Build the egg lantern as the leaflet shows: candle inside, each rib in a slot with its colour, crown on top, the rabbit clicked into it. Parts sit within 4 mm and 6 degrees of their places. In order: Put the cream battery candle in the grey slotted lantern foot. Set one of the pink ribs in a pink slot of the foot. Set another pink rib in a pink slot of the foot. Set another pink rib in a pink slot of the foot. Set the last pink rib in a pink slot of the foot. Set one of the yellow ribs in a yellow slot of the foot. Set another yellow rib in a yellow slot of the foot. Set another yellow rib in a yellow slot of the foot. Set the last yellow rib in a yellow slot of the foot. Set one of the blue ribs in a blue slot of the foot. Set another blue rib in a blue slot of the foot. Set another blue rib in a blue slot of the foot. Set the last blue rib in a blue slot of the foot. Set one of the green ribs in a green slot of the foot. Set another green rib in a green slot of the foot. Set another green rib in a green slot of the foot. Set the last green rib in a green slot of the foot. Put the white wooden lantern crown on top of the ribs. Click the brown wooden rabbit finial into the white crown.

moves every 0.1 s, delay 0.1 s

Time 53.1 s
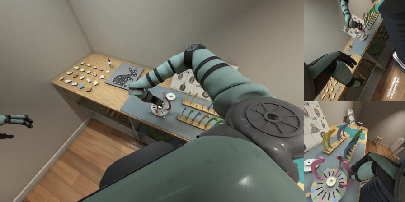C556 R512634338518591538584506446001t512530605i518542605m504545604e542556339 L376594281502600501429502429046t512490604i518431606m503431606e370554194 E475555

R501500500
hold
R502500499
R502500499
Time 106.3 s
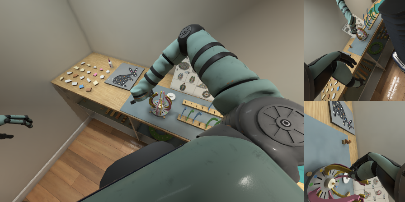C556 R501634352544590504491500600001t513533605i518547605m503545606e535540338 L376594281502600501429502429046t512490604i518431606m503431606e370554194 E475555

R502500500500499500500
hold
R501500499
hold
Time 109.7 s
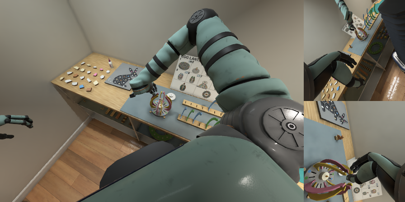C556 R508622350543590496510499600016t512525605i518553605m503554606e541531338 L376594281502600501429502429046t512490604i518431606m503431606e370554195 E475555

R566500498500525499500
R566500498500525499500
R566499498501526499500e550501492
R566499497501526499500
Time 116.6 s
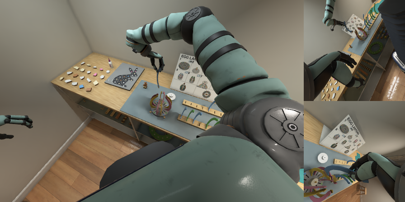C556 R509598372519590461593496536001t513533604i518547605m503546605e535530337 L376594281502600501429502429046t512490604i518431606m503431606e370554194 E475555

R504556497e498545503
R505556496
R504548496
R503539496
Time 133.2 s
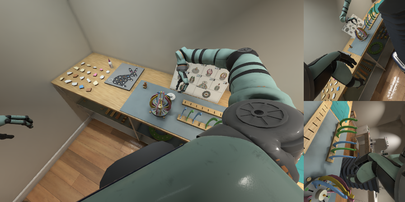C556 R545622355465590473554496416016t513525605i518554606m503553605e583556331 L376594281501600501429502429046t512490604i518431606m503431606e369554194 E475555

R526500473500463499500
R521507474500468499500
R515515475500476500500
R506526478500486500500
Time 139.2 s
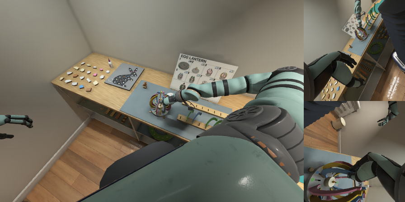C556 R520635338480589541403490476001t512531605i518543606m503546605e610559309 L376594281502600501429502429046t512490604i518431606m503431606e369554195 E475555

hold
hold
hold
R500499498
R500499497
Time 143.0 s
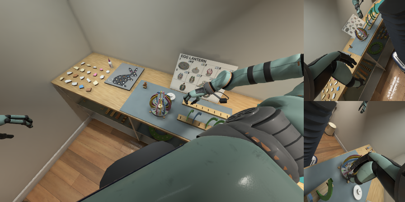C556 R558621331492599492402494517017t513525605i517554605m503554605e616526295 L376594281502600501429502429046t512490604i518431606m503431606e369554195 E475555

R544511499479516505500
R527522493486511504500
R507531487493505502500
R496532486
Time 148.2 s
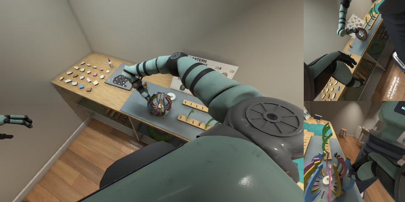C556 R498632345542590510533495406001t513533605i518546606m503547605e528561335 L376594281502600501429502429046t512490604i518431606m503431606e370554194 E475555

hold
hold
hold
hold
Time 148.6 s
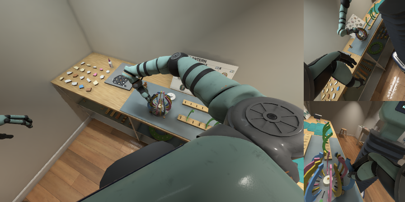C556 R499632345541590511533496406001t513533605i518546606m503547605e528562335 L376594281502600501429502429046t512490604i518431606m503431606e370554194 E475555

hold
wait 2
R507500500499501501500
R511502501
R512503502499501502500
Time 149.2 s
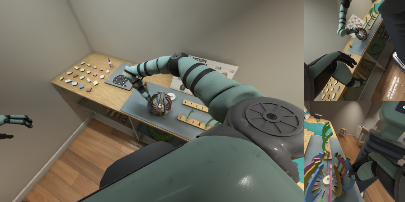C556 R500632345541591510532496405001t513533605i518546606m503547605e529562335 L376594281502600501429502429046t512490604i518431606m503431606e370554194 E475555

R511502502499502502500
R508501501
R506500501499501500500
R504500500
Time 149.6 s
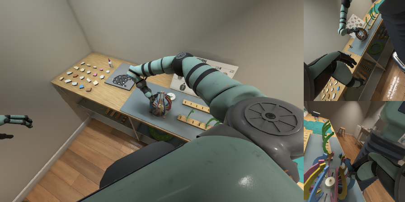C556 R503634346539592508531495405001t513533605i518546606m503547605e533562336 L376594281502600501429502429046t512490604i518431606m503431606e370554194 E475555

R502500499
R501500499
hold
hold
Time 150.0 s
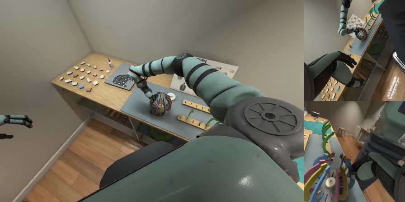C556 R504635347540592507530494405001t513533605i518546606m503547605e533563336 L376594281502600501429502429046t512490604i518431606m503431606e370554194 E475555

hold
hold
R501500500500499500500
R501500501500498500500
R501501500
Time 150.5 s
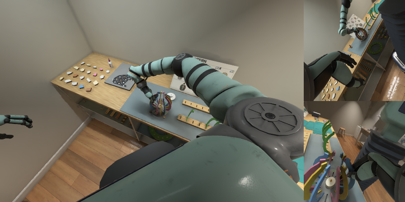C556 R504635347540592507531494405001t513533605i518546606m503547605e533563336 L376594281502600501429502429046t512490604i518431606m503431606e370554194 E475555

R502502499
R502503499
R501503500
hold
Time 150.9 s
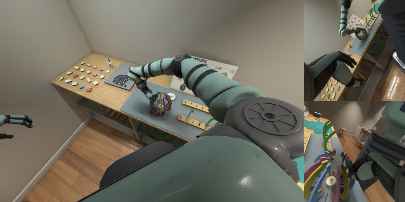C556 R504637347540591507532494405001t513533605i518546606m503547605e532564335 L376594281502600501429502429046t512490604i518431606m503431606e370554194 E475555

hold
R502499499
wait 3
R501501499
R501503499t501502499
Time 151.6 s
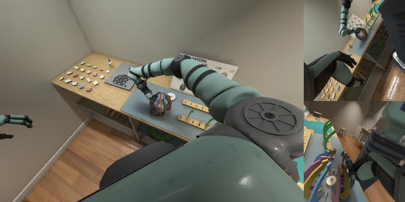C556 R504637347540592508532494405001t513532605i518546606m503547605e532564335 L376594281502600501429502429046t512490604i518431606m503431606e370554194 E475555

R502504499t500501500i500499500
R502503499t500499500i500501500m500501500
R502502499t500499500i500502500m500502500
R501501500t500498500i500502500m500503500
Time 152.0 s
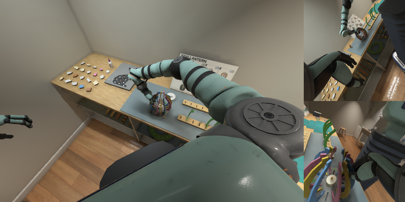C556 R504639347540591508532494405003t513531605i518547606m503547605e531566335 L376594281502600501429502429046t512490604i518431606m503431606e370554194 E475555

Rt500497500i500503500m500503500
R501497500m500501500
R500494499
R498490498
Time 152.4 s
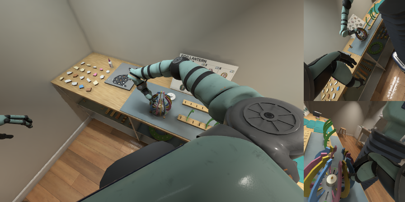C556 R504639347540592508532494405008t513529605i518550606m503550605e531566335 L376594281502600501429502429046t512490604i518431606m503431606e370554194 E475555

R493480497
R490469496500499501500t500498500i500502500m500502500e498484504
R494463494500498502500t500497500i500504500m500504500e507480506
R504464491499497503500t500497500
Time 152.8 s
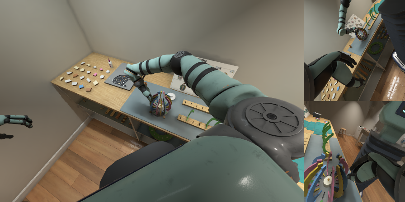C556 R500627346538592509533495406012t512527605i518552606m503551605e533558337 L376594281502600501429502429046t512490604i518431606m503431606e370554194 E475555

R526476488497495505500
R548489486496492508500
R561496485495491509500
R566499484494490509500
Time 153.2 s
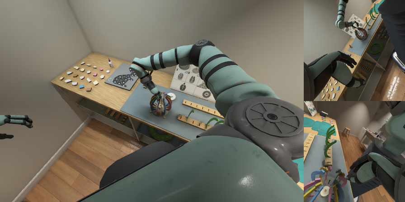C556 R513620341528596509543496410016t512525605i518554606m503553605e549553339 L377594281502600501429502429046t512490604i518431606m503431606e370554194 E475555

R566500483494490510500
R564500483493490509500
R564500483493489508500
R564500483493489508500
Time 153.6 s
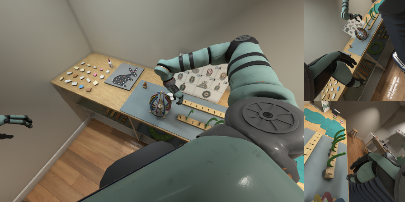C556 R540621334512599504557496418016t512525605i518554606m503554605e577547334 L376594281502600501429502429046t512490604i518431606m503431606e369554194 E475555

R565500484492490508500
R565500484492490508500
R565500483491489508500
R565500483491489507500
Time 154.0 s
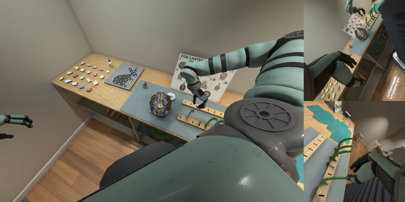C556 R568621326499600494570496429016t512525605i518554606m503554605e600539320 L376594281502600501429502429046t512490604i518431606m503431606e369554195 E475555

R564500484491489507500
R564501484491489507500
R564500484491489506500
R564500484491489505500
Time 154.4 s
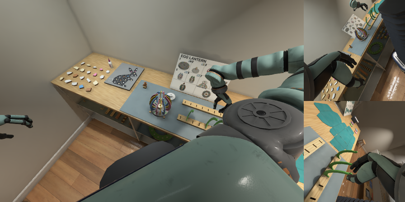C556 R595621319490597479582496442016t512525605i518554606m503554605e613531302 L376594281502600501429502429046t512490604i518431606m503431606e369554195 E475555

R564500483490489505500
R561502483490490505500
R550508483492492504500
R535516483495493502500
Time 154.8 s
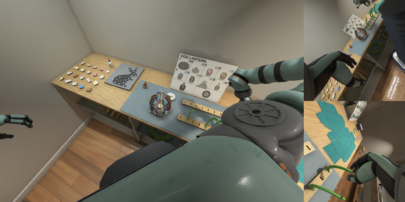C556 R621623312486592464590497456016t512525605i518554606m503554605e617526292 L376594281502600501429502429046t512490604i518431606m503431606e369554195 E475555

R517526483497496500500
R502532483
R497529485
R497522489t500504500i500496500m500497500
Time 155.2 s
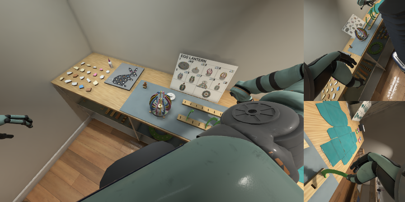C556 R627635305486590459592496460016t512525605i518554606m503554605e616530296 L376594281501600501429502429046t512490604i518431606m503431606e369554195 E475555

R498513493t500506500i500493500m500495500
R499506496t500506500
R500502497t500506500i500493499m500495500
R500500498t500505500i500493499m500495500
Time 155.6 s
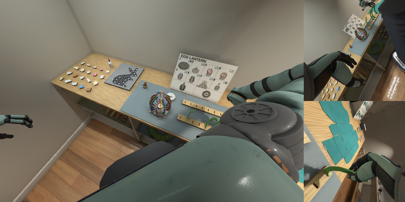C556 R626641302487590460592496460004t512531605i518547606m503549605e616534299 L376594281501600501429502429046t512490604i518431606m503431606e369554195 E475555

Rt500505500m500495500
Rt500501500i500499500m500495500
Rt501505498i499498499m500500499
hold
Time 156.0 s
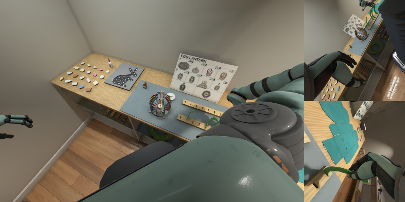C556 R626641302487591460592496460001t512531606i518545606m503545606e616534299 L376594281501600501429502429046t512490604i518431606m503431606e369554195 E475555

hold
hold
hold
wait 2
R500494500
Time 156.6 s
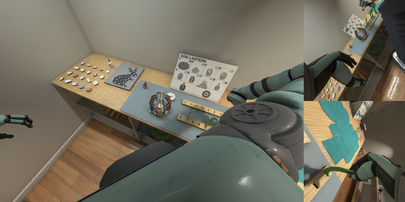C556 R626641302487591460592496460001t512533605i517546606m503547605e616535299 L376594281501600501429502429046t512490604i518431606m503431606e369554195 E475555

R500488500
R499476499
R499462499500501501500
R500449499500506501500
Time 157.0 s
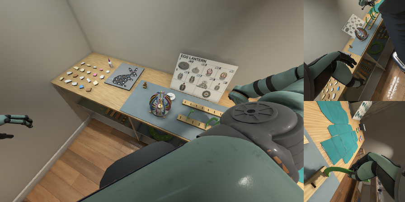C556 R626633302486591460592496460001t512533605i517546606m503547605e617527292 L376594281501600501429502429046t512490604i518431606m503431606e369554195 E475555

R501441498500513500500
R501437497499521500500e502477462
R499437498499526500500e500482467
R491445502499528501500e498486478
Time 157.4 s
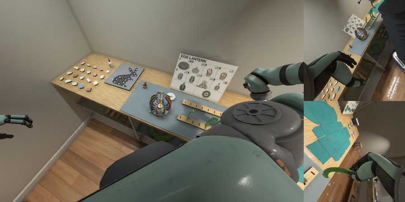C556 R626607302478591465580496439001t512533605i517546606m503547605e618516276 L376594281501600501429502429046t512490604i518431606m503431606e369554195 E475555

R480456507499529501500e498492490
R463474513499529501500
R448489518499528501500
R442496520499527501500
